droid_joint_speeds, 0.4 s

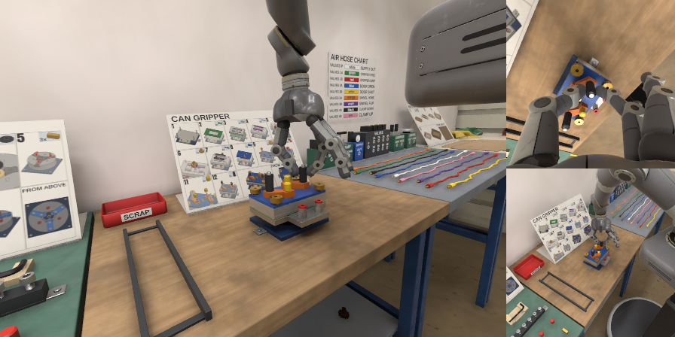R joints -73 49 -58 127 45 54 88, 430 151 121, -6 -5 -100, -63 -77 8, 14, tips 0 -20 175, 30 96 176, 0 18 178, -30 94 176. Torso joints 900. Base. Camera -57 367 241, 96 -19 -22, -21 -98 -6

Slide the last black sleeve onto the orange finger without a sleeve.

[-0.02, -0.02, -0.02, 0.00, -0.03, 0.02, 0.01, 0.83, 0.000, -0.020, 0.001, 0.000, 0.035, -0.020, 0.000, 0.020, 0.001, 0.000, 0.038, -0.022, 0.000, 0.000, 0.000, 0.000]
